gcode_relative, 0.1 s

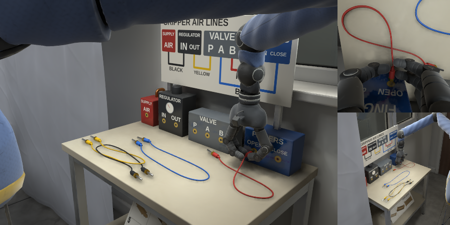R 689 -480 37, 3 0 -100, 31 95 1, 8, tips 0 -20 159, 15 8 162, -15 15 160. Camera -191 -627 447, 87 40 -29, 42 -91 -1

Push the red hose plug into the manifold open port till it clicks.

G91 G1 X0.0 Y0.0 Z0.0 A0.0 B0.0 C0.0 S0.0
M100 (thumb) 0.0 3.5 -1.9
M100 (index) 0.0 -2.8 -2.5
M100 (middle) 0.0 -3.0 -1.5
